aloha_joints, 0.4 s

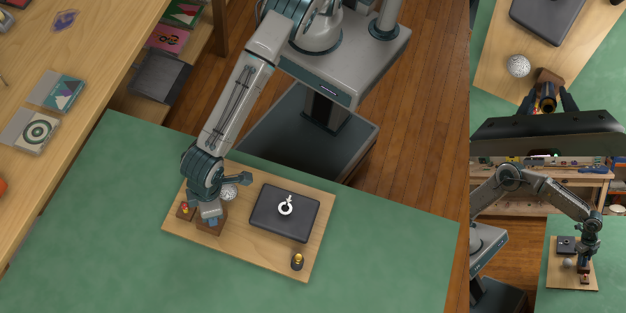R joints -19 49 -13 73 12 59 42, 675 129 81, 0 0 -100, 61 79 0, 46. Torso joints 530. Camera 980 495 1172, -36 -33 -87, -63 78 -3
[-0.340, 0.857, -0.235, 1.274, 0.206, 1.035, 0.735, 0.42, 0.530]

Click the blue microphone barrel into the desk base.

[-0.340, 0.863, -0.231, 1.281, 0.206, 1.021, 0.728, 0.45, 0.530]
